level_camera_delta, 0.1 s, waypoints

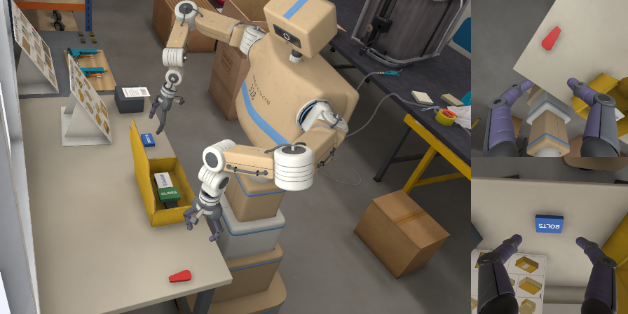R -119 1044 1419, -24 97 -10, 41 0 -91, 91, tips 0 -55 146, 0 53 147. L 104 979 823, 0 100 1, -91 0 42, 59, tips 0 38 146, 0 -37 146. Base. Camera 1942, 13 62 77, 98 -21 0

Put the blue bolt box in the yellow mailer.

R499501500501500499501t500500500i500499500 L492514486499518501501t500500500i500500500 B500500499
